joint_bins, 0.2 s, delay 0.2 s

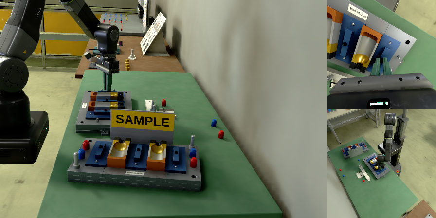R joints -49 35 101 0 44 -162, 387 274 932, 0 -1 -100, -52 86 -1, 9. Torso joints 487. Base. Camera 423 -1146 1412, 13 92 -37, 99 -12 6

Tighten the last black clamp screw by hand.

128 127 129 128 126 135 0 128 128 128 128
